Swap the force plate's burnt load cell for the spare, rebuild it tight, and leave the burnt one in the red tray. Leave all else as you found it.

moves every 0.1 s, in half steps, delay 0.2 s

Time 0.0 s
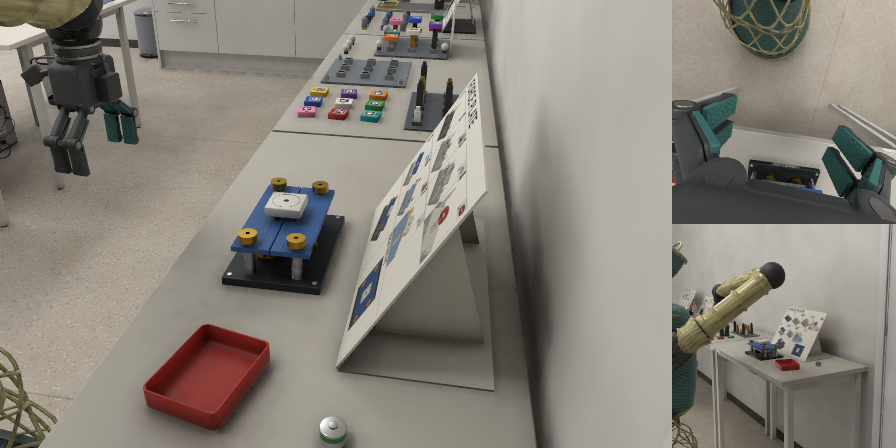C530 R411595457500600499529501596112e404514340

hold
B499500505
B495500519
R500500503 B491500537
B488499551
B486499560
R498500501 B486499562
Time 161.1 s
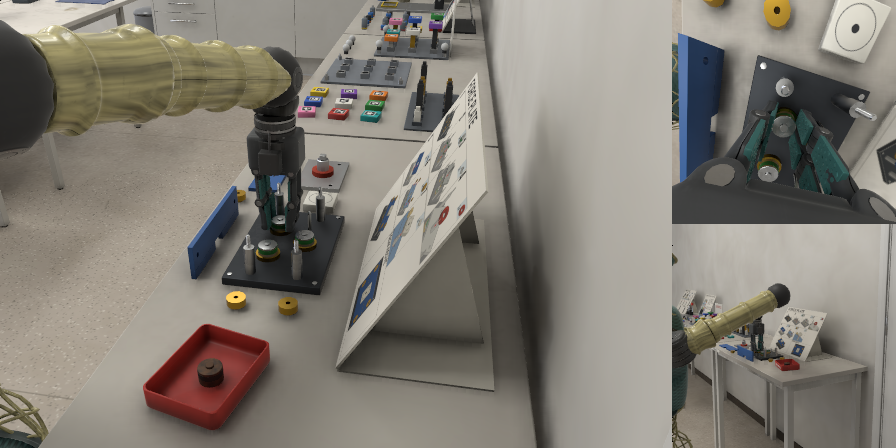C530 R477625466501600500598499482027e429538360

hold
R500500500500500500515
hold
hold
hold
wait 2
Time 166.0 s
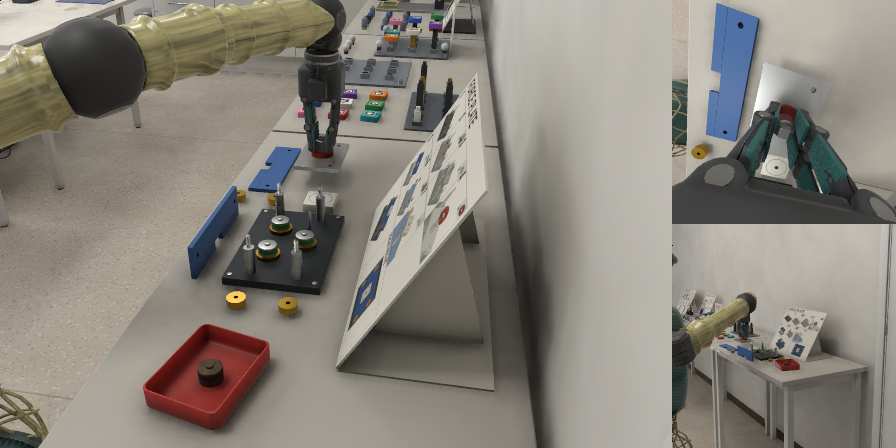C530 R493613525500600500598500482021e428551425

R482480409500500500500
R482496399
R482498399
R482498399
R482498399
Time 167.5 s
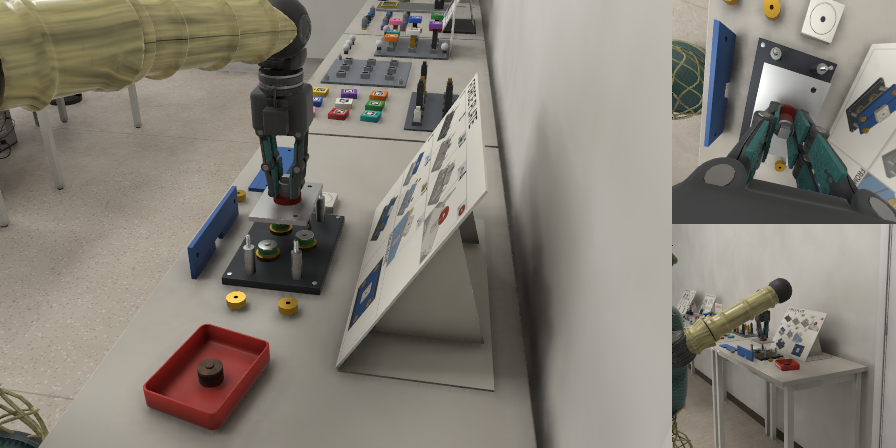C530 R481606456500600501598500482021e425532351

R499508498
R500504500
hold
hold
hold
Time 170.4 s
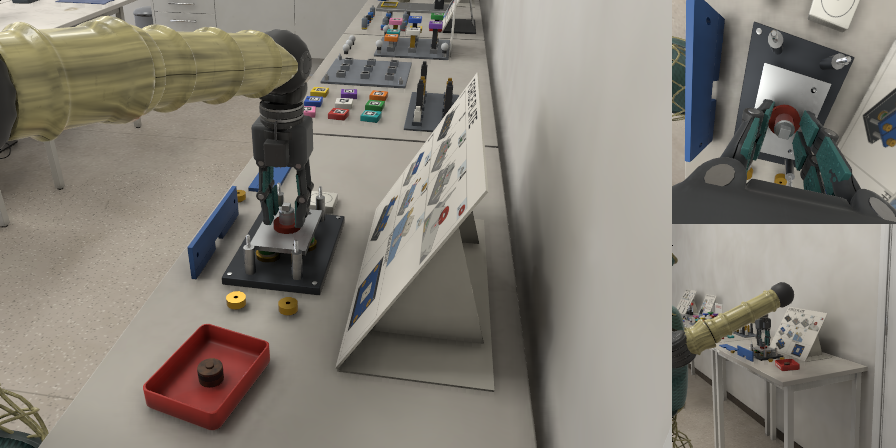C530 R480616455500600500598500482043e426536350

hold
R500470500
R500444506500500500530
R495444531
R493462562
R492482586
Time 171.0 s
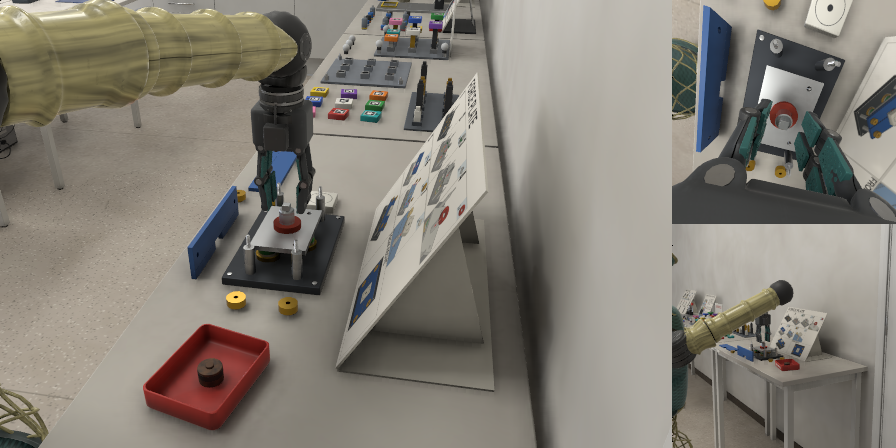C530 R480609456500600500598500482047e425534350

R490494599
R487500601
R488500603
R490500601
R490500601
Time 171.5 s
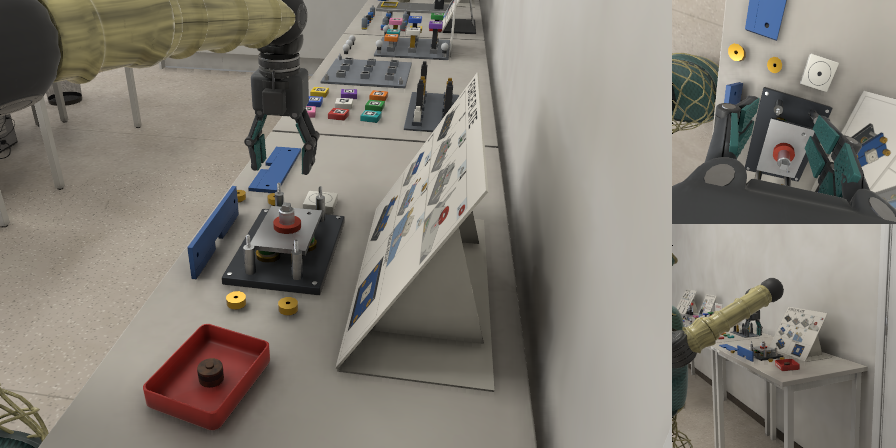C530 R478605481500600500598500482072e428532370

R488500600
R487500601
R490500601
R490500601
R490500601
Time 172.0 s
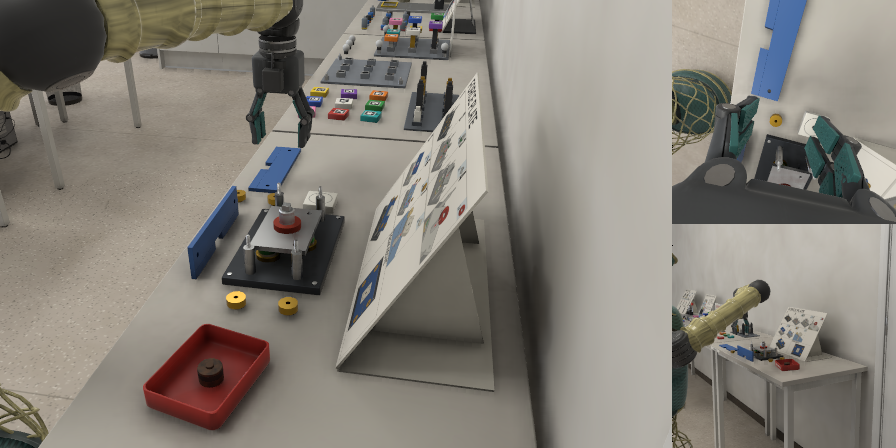C530 R475605508500600500598500482072e428535396

R488502600
R488508600
R490520593
R494550569
R497578539
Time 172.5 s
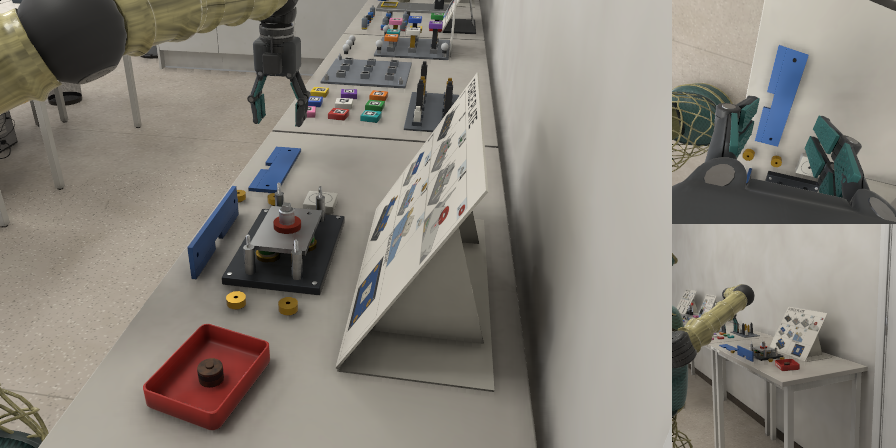C530 R472606536500600500598500482072e424541424

R499584514
R500570503
R500540497
R502512499
hold
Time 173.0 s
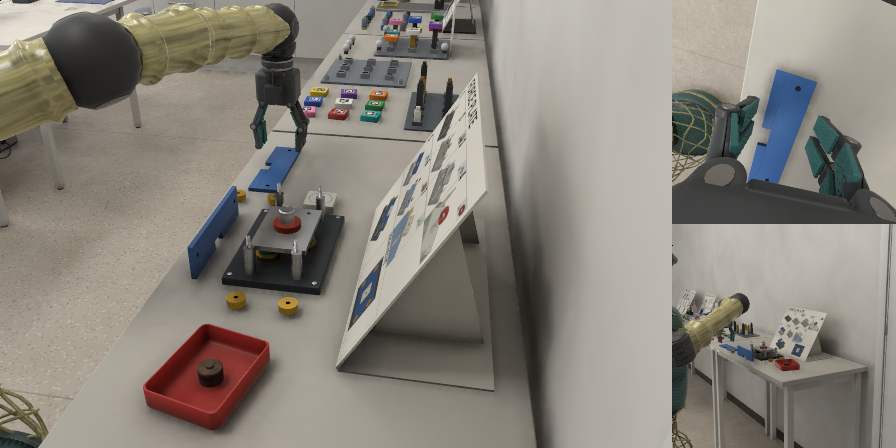C530 R471625544500600500598500482072e424553434

hold
R500516500e500500503
R500528500
R498530501
R500522500
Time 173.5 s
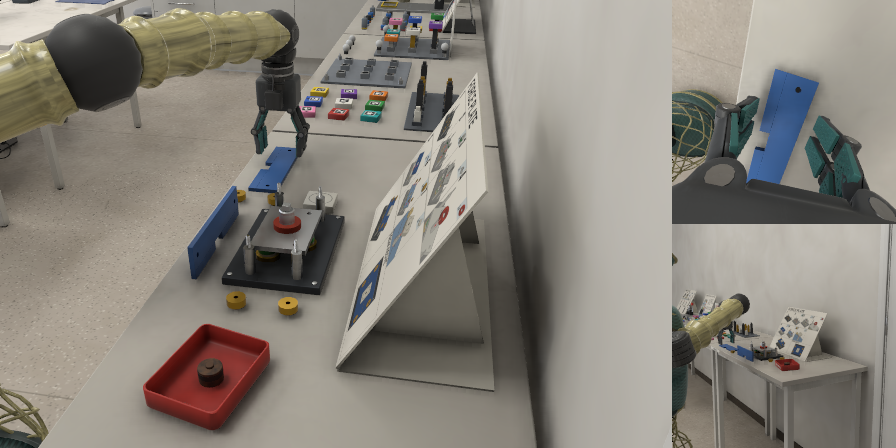C530 R471627544500600500598500482072e424553434

R500510500
hold
R499498498500500500477
hold
hold
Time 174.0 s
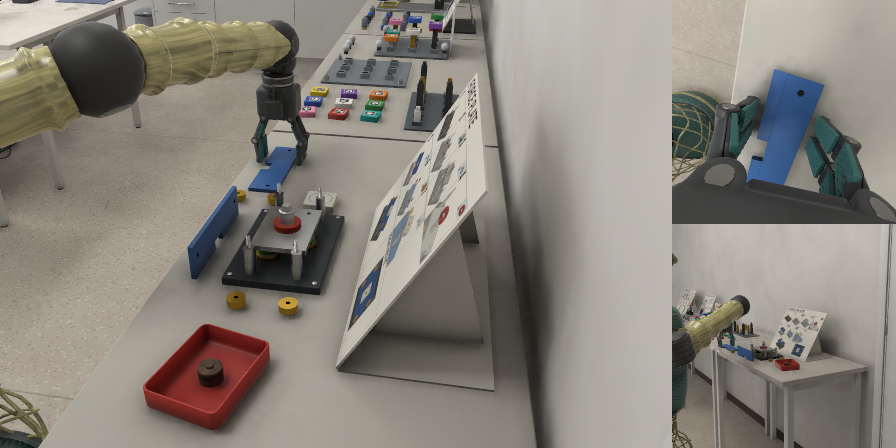C530 R471631544500600500598500482072e425555435

R500500500
hold
hold
R500480500500500500490
R500458500
R500434500
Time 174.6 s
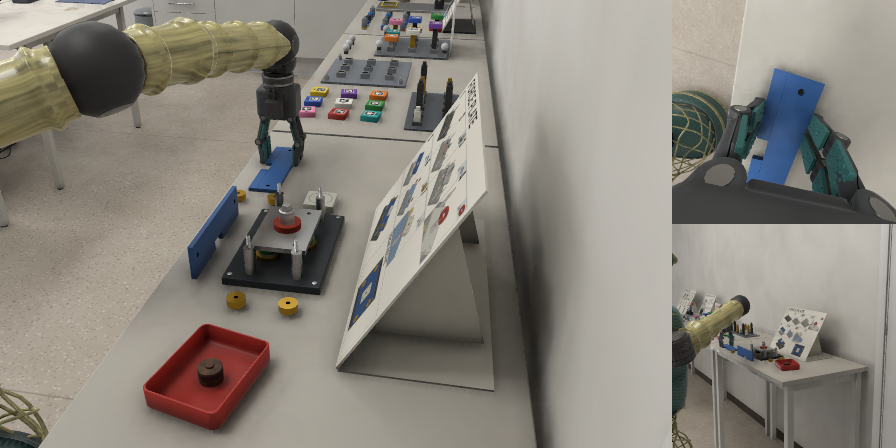C530 R471631544500600500598500482057e425555434

R499418498
R500406494
R503406485
R510434454
R517466422
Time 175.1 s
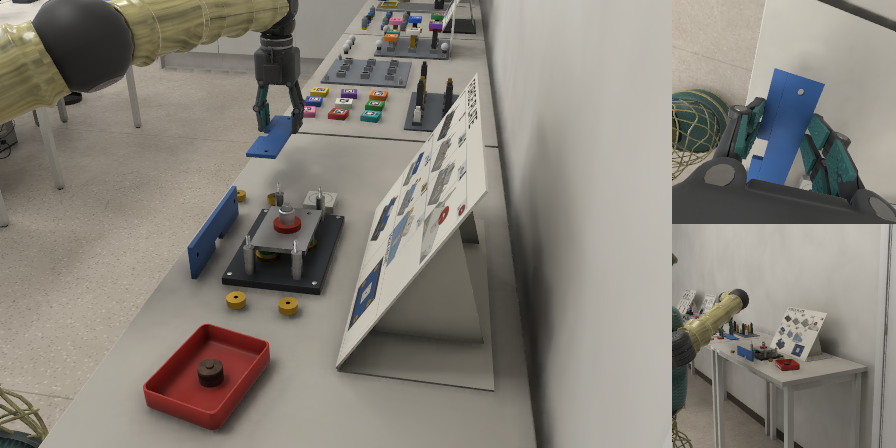C530 R472610543500600500598500482057e422547434

R524486402
R524494400e520474406
R523500401
R521500399
R523498398
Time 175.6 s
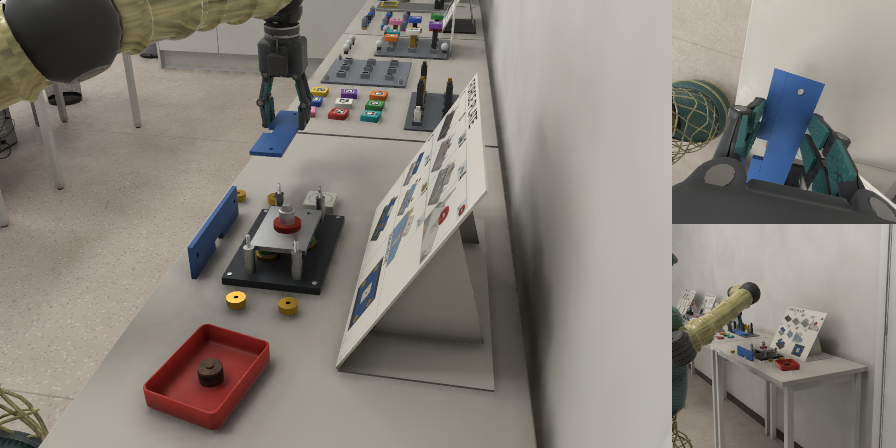C530 R477603521501600501598499482057e426538414

R524498400
R523498401
R523500401
R523500401
R523500401
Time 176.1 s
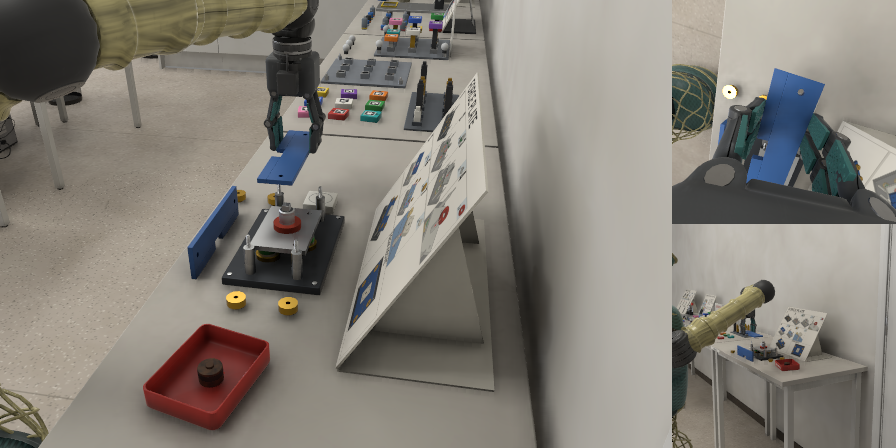C530 R483603493501600501598500482057e429535388

R521500405
R519504412
R513520436
R510532462
R505530485
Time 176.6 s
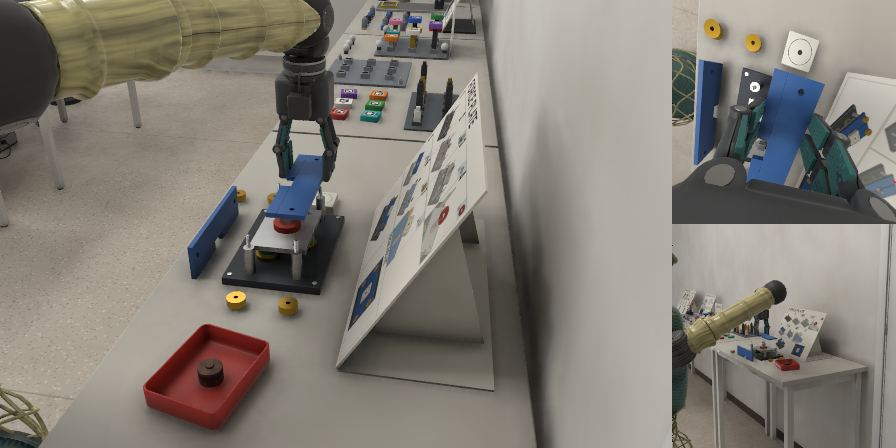C530 R489604468500600501598500482057e429534366

R502518496
R497508500
R498504501
hold
hold
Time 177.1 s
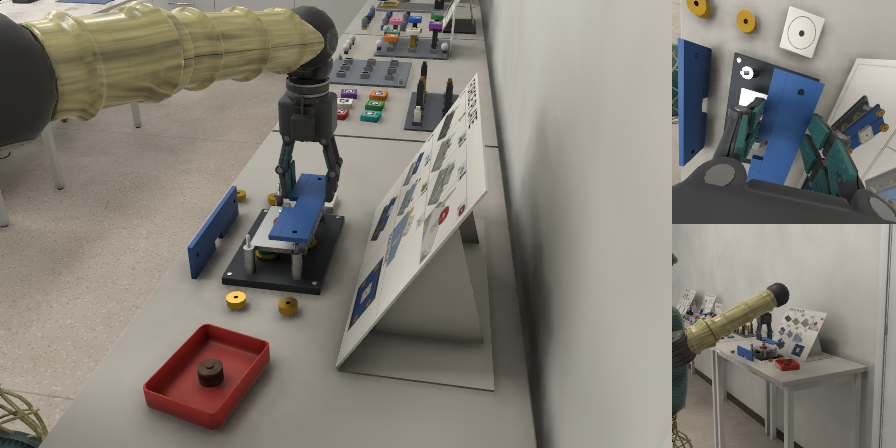C530 R489610464500600500598500482057e429537361

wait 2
R500500500
R502504499
R502508499
R500508500
R498508501
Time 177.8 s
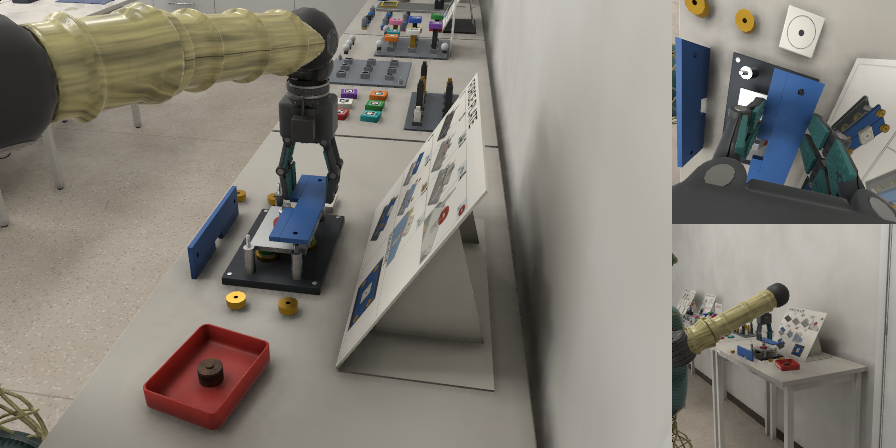C530 R490611464500600500598500482057e429538361

R498510501
R500510500
R500510500
R500510500
R498510501
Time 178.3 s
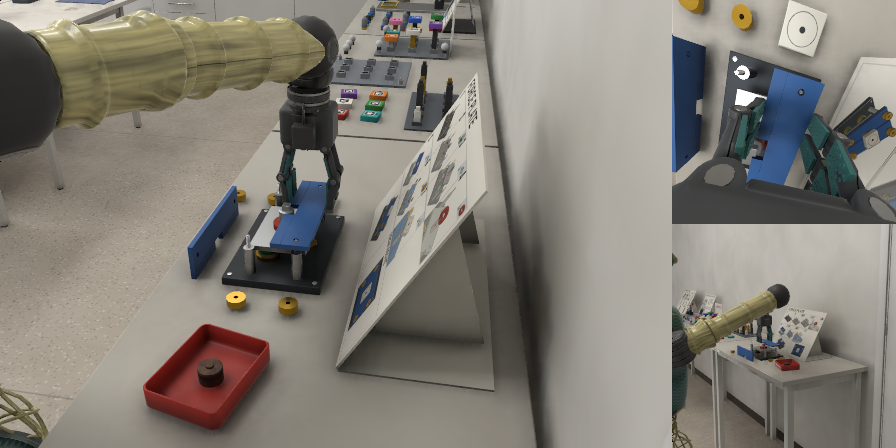C530 R490614464500600500598500482057e430539361

R498510501
R500508500
R500508500
R500508500
R500508500
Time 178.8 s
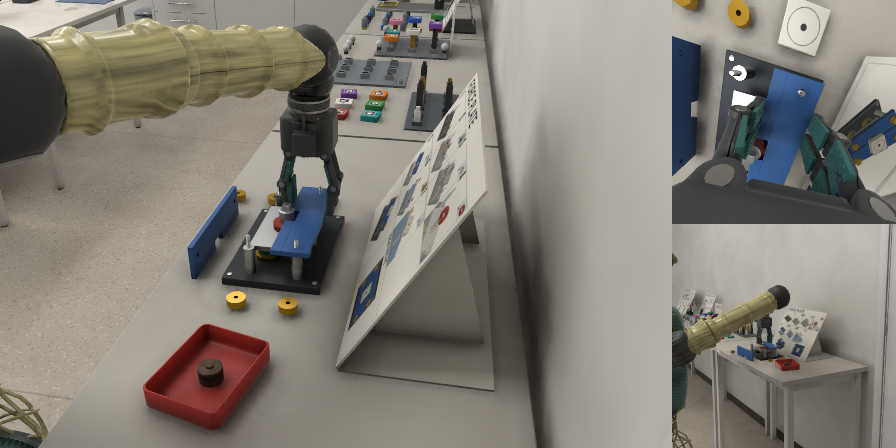C530 R490617464500600500598500482057e430540361

hold
R500500500
hold
hold
hold
hold
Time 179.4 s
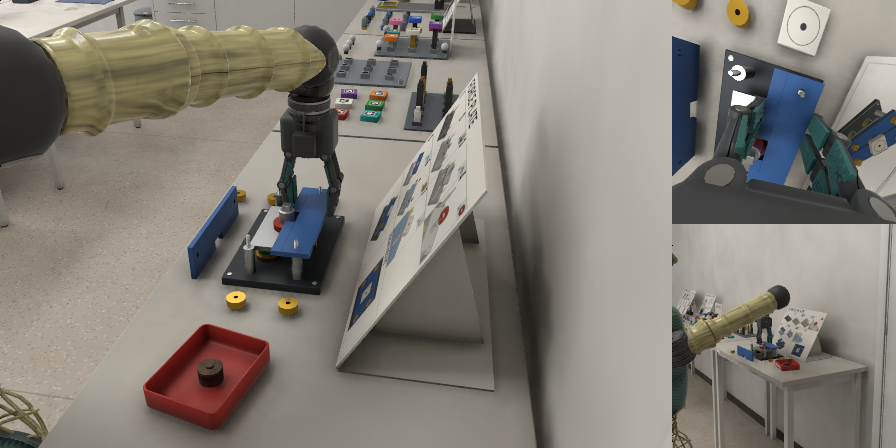C530 R490617464500600500598500482057e430540362

hold
R500500500500500500513
hold
hold
hold
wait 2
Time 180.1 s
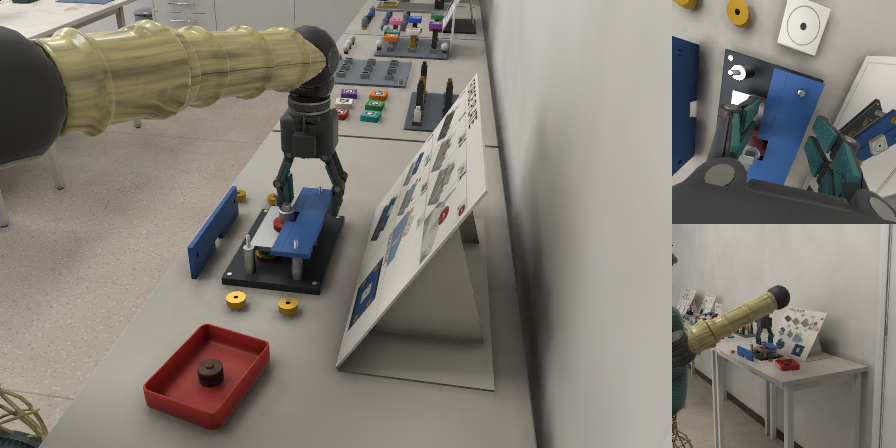C530 R490617464500600500598500482070e430540361

R500476500
R496454501500500500460
R476448505500500500460
R453456509500500500461
R432472514
R417488517
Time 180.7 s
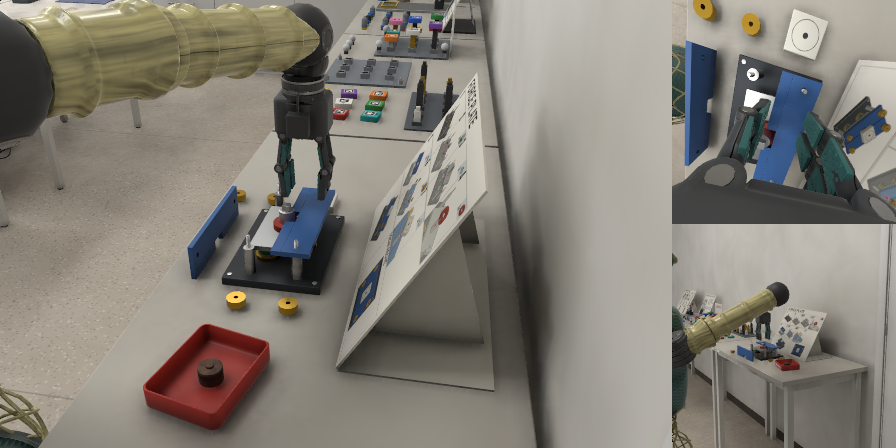C530 R486608465500600500598500482033e429536361

R412498518
R412502518
R412506518
R417512517
R440530513
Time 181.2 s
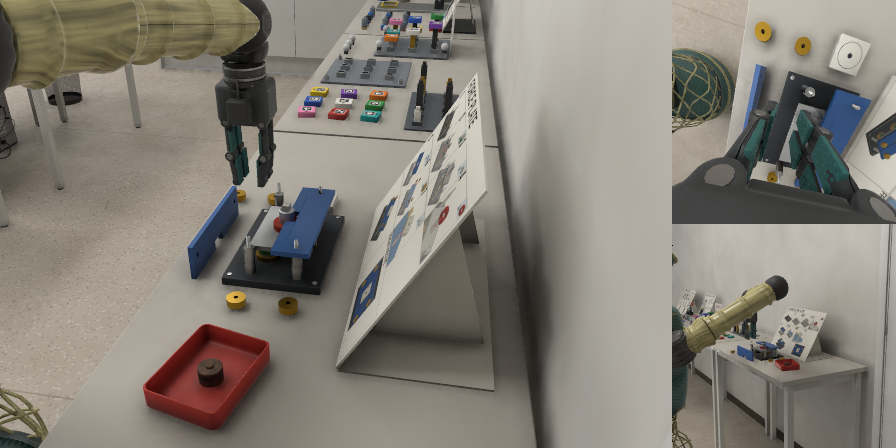C530 R464606469501600500598499482028e425529358

R464542507
R484530503
R496510501
hold
hold
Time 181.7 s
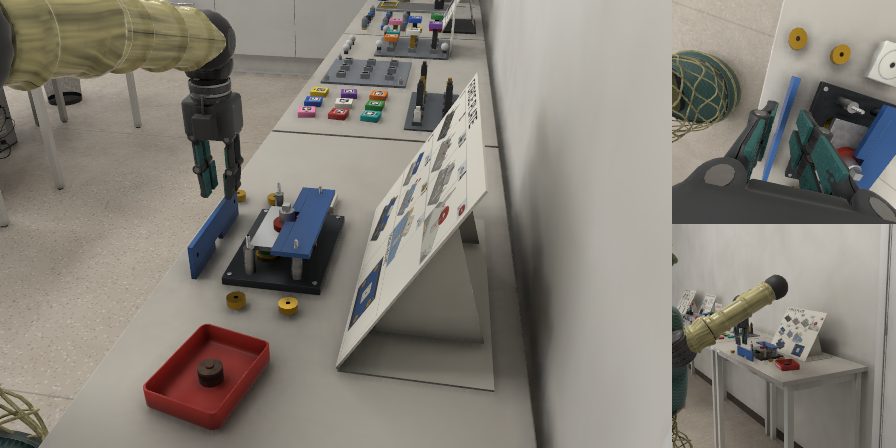C530 R452613471500600500598500482028e424528358

R500500500
hold
R497502487
R494510466
R491516453
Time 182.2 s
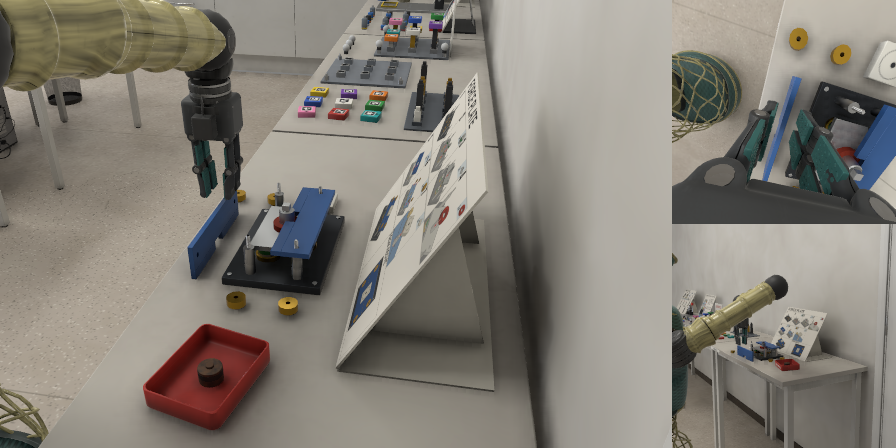C530 R452613471500600500598500482028e424528358

R492518451
R494522466
R497526484
R497522497
hold
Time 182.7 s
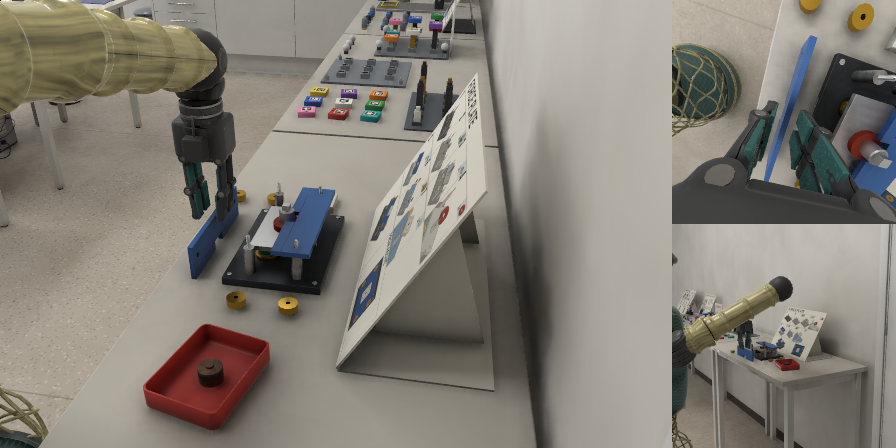C530 R450618461500600500598500482028e423529348

R500500500
R500498500500500500472
R500500500
hold
hold
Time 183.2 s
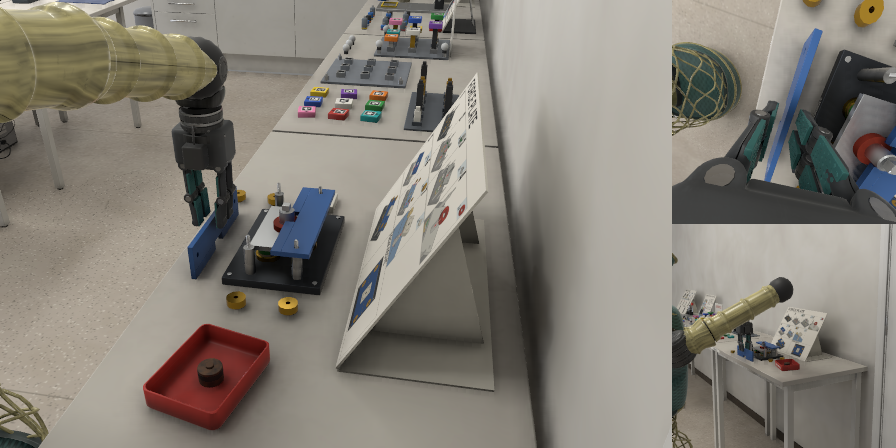C530 R450620460500600500598500482020e423530348

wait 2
R500492500
R500484500499500496500
R500480500496500477500
R498482501492500457500
R497480503491500447500
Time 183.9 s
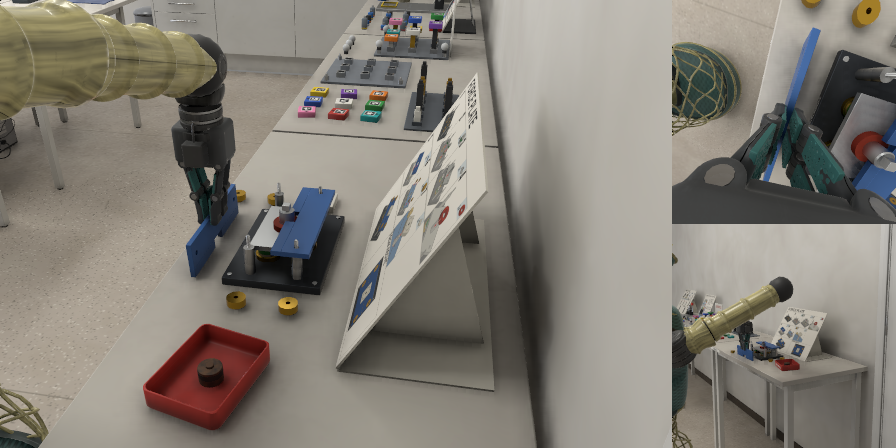C530 R450618460501600500598499482008e422529348

R497480503490500445500
R496480501490500445500e462428551
R494482502490500445500
R496482501490500445500
R500484500490500445500
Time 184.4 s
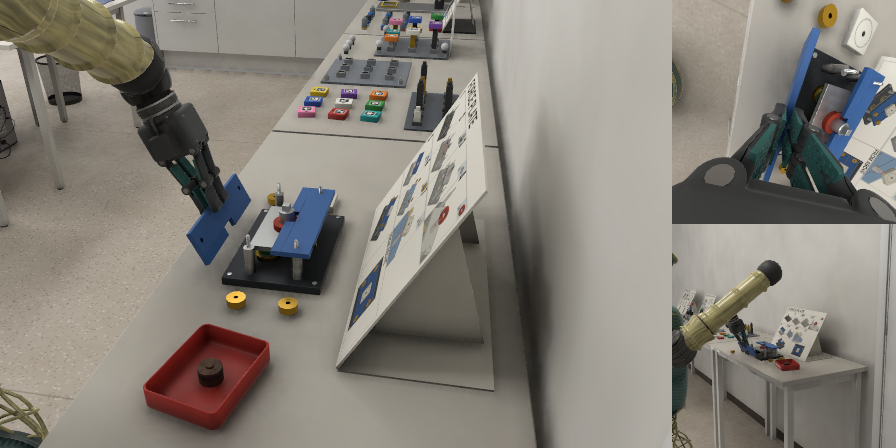C530 R450614460545589492587454484008e413510358

R507488499490500445500
R514492498490500445500
R519496497490500445500
R517498496490500445500
R517498498490502445500
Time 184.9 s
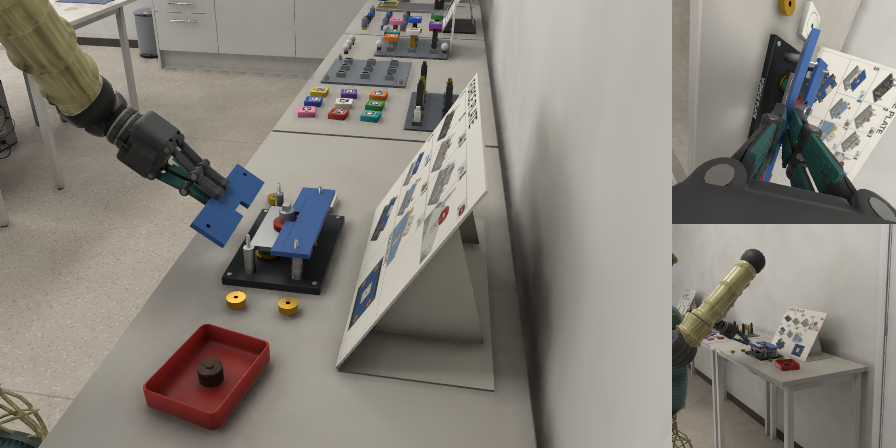C530 R452610460583554485554416490008e406498379

R517498498491502447500
R526500496492500454500
R536502493493500464500
R539512493496500480500
R534520494
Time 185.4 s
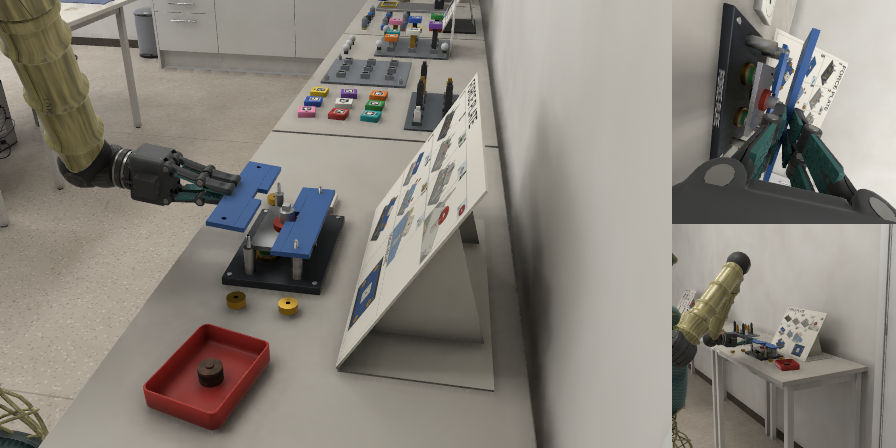C530 R458609459598509482509400498008e405502406

R520518496
R506514498
hold
hold
hold
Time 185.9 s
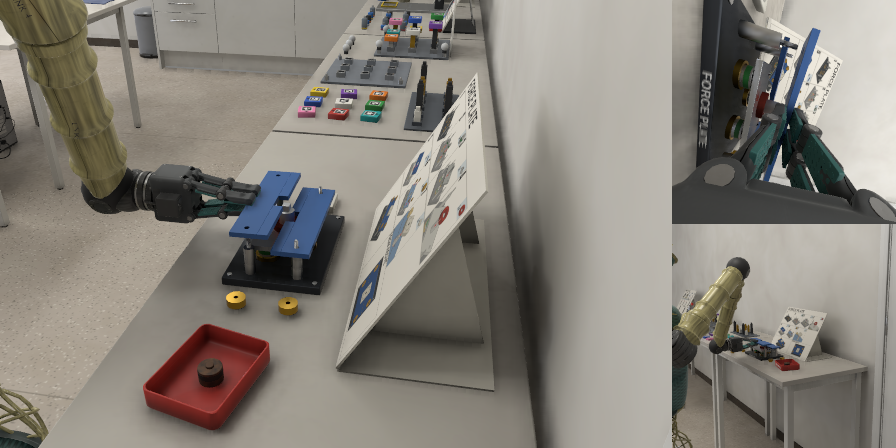C530 R465614458598500482500400500008e409507411

hold
R498502501
R498504501
R500508500500500497500
R500510500
R500510500
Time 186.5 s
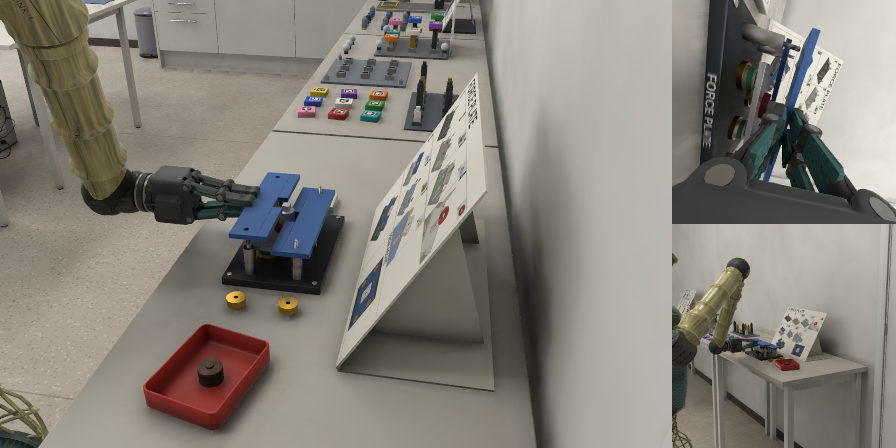C530 R465614458598500482500400500008e409508411

R500508500
R500510500
R500510500
R500510500
R500510500
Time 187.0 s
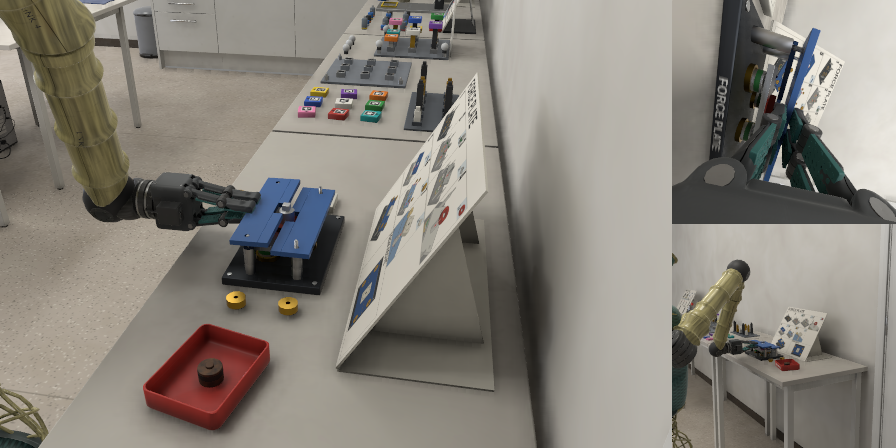C530 R465617458598499483499400500008e410510413

R500510500
R500510500
R500510500
R498510501501500502500
R500500500500500500500
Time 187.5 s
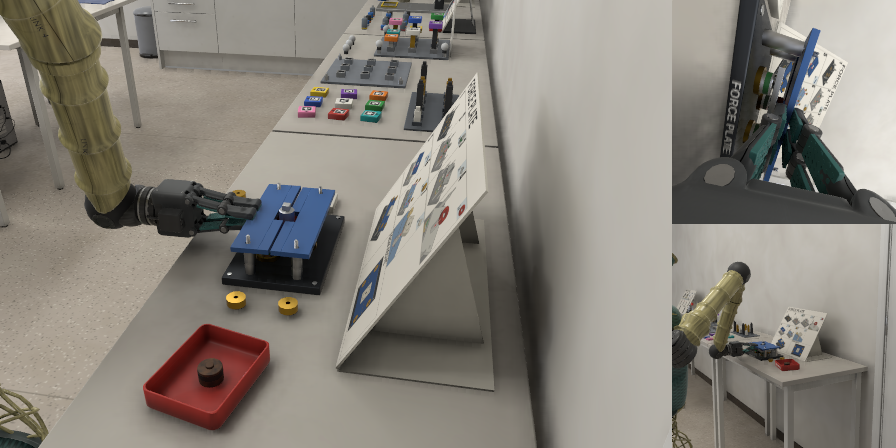C530 R465620458598499482499400500008e412513414

R500500500501500502500
hold
hold
hold
hold
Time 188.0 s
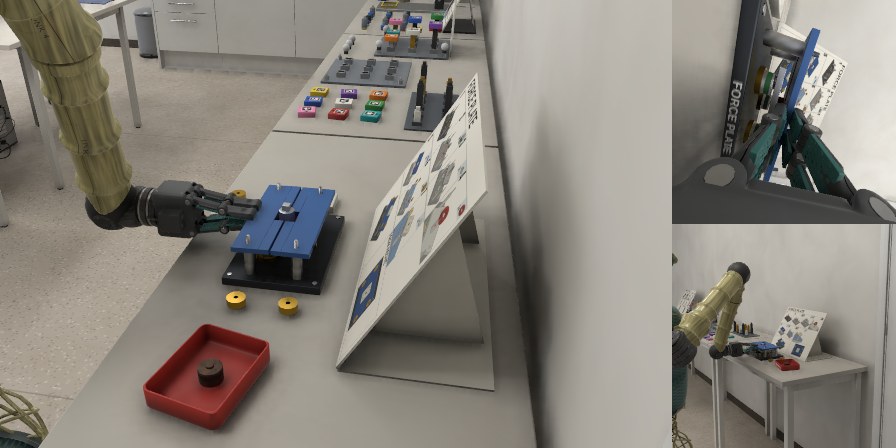C530 R465620458598499482499400501008e412513415

R498500501501500502514
hold
hold
R500500500
hold
hold
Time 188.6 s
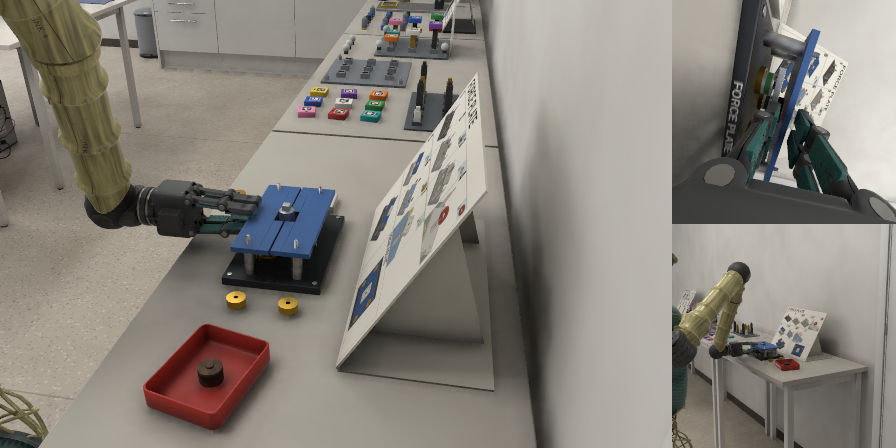C530 R465620458598500482500400500022e412513414

R481500503
R461498504501500502500
R451490492502500511500
R452484475504500523500
R462482456507500539500
R473486444509500550520
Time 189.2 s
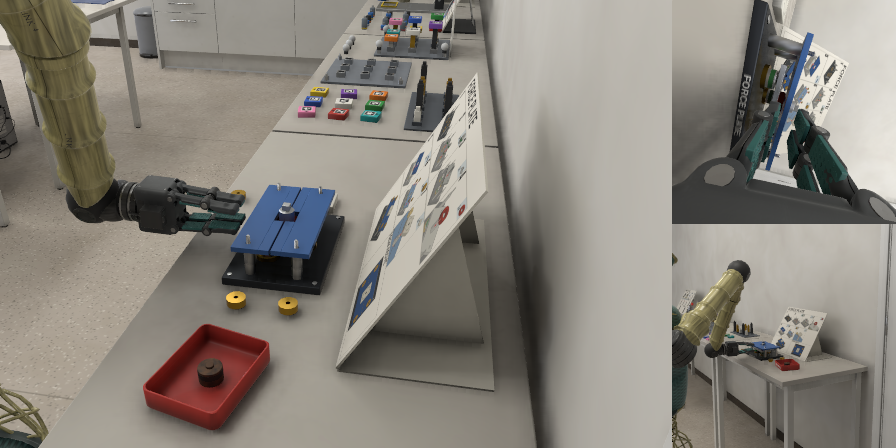C530 R457619457598506483506400499022e411511413

R478486437509500553500
R480488438510500555500
R483488438510500555500
R485488437509500556500
R488488437509500556500
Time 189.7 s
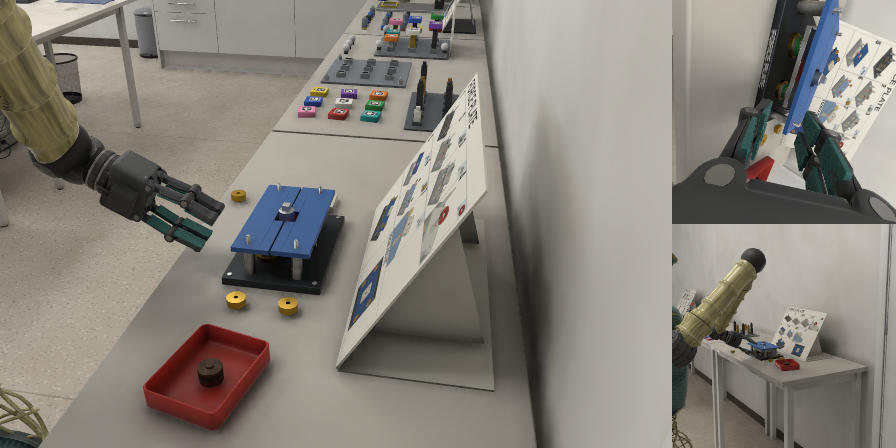C530 R449616442585550485549414491042e405498375

R495486439510500555500
R510488441512500556500
R528492447512500556500e487548384
R545496461510500555500e512562416
R557502474509500556500e532570446
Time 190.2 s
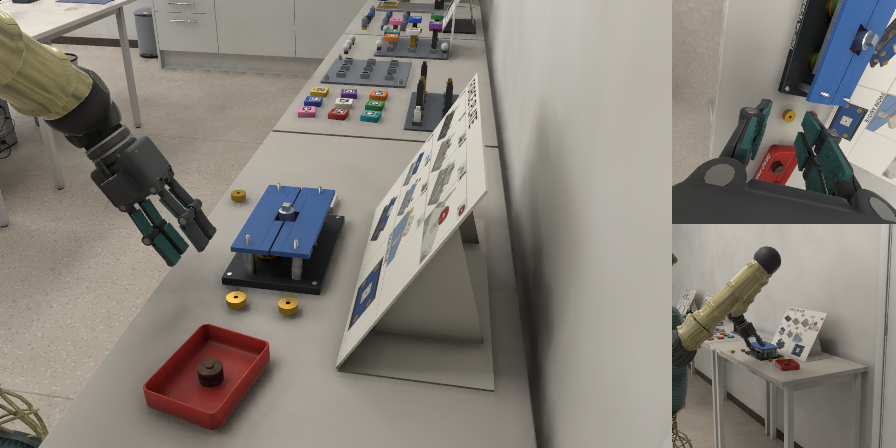C530 R449613425549587491585450485042e394498335

R558512482510500555500
R552524487509500550500
R539544490506500532500
R526556496502500511500
R510538499
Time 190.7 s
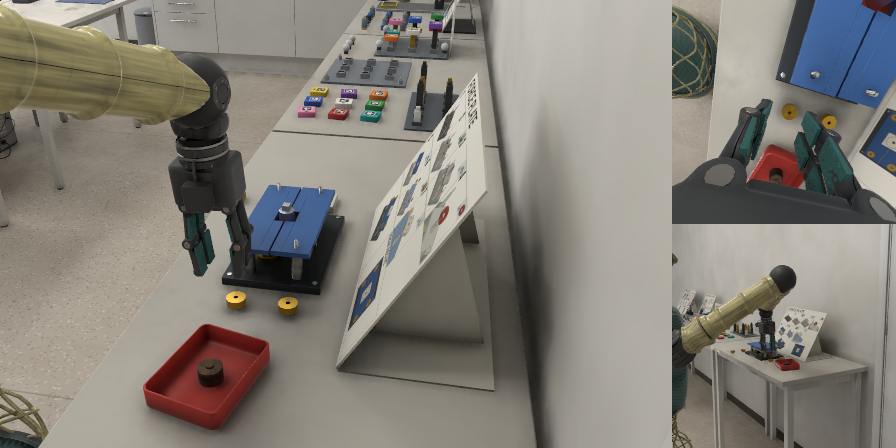C530 R462616419503600500598497483042e403517321

hold
hold
R500516506
R501532510
R501534507
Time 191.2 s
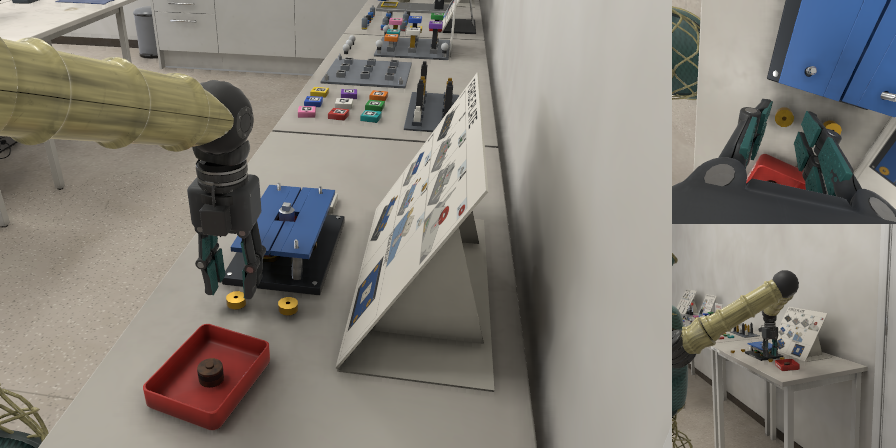C530 R464623419501600500598499483042e407523322

R500526503
R498514501
hold
hold
R500498500500500500478
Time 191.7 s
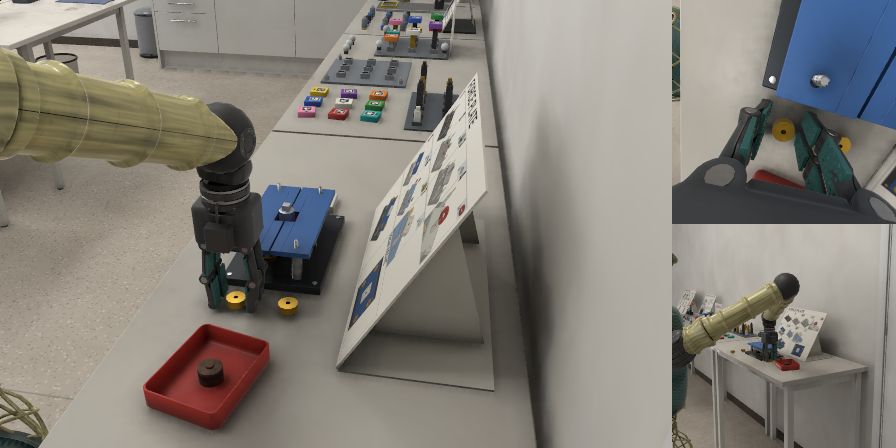C530 R465630420501600500598499482042e410525324

hold
hold
hold
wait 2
R498500501500500500510
hold
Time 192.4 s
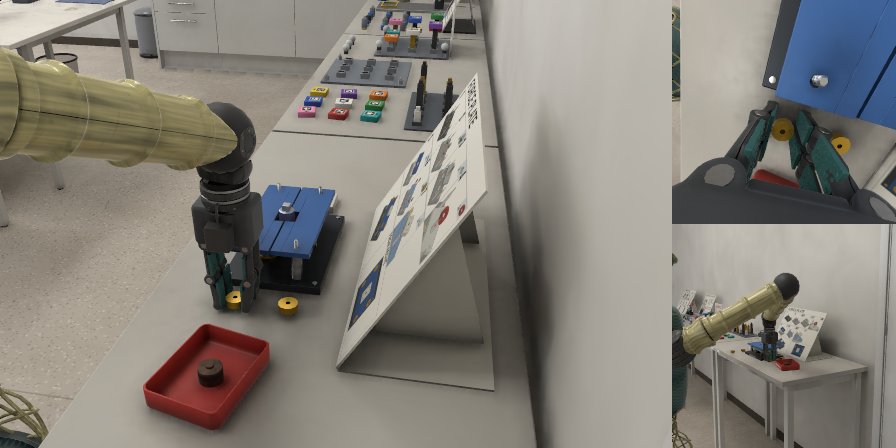C530 R465630420500600500598499482027e410525324

hold
hold
R500500497
R498500491
R498500491500500500482
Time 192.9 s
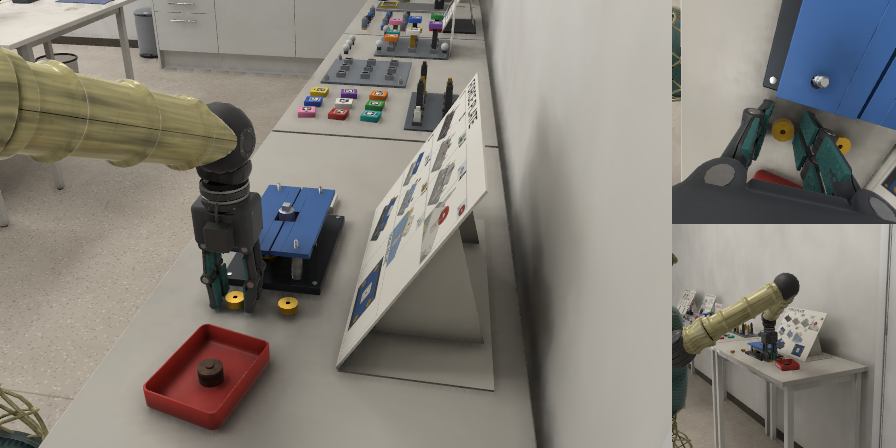C530 R464630420500600500598499483037e410525324

hold
hold
hold
hold
R500498500500500500494
hold
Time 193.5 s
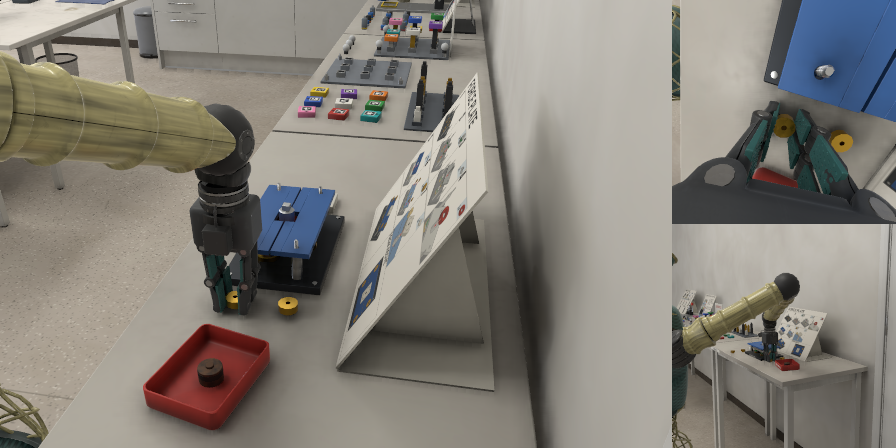C530 R464630419500600500598500483023e409525323

hold
hold
R500482500
R500464500500494500500
R498454501500462500500
R498456501498426501500
